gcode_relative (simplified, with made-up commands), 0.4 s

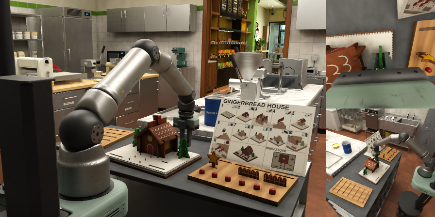R 678 -3 82, 0 0 -100, -11 -99 0, 22. Base. Camera -562 -598 525, 85 49 -20, 50 -87 1

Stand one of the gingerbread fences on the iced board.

G91 G1 X2.5 Y-15.0 Z52.6 A0.0 B-0.1 C7.6 S21.8
